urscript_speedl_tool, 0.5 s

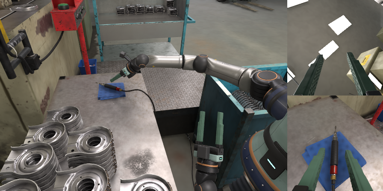R -162 571 958, -68 64 36, 48 2 88, 42. L 217 426 478, 12 -72 69, -69 43 58, 50. Camera 1456, 0 59 81, 100 0 0

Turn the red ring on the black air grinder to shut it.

speedl(in_tool([0.029, -0.003, -0.106, 0.00, 0.00, 0.00]), a=5) # right
rq_move(120) # right
speedl(in_tool([0.000, 0.000, 0.000, 0.00, 0.00, 0.00]), a=5) # left
rq_move(95) # left
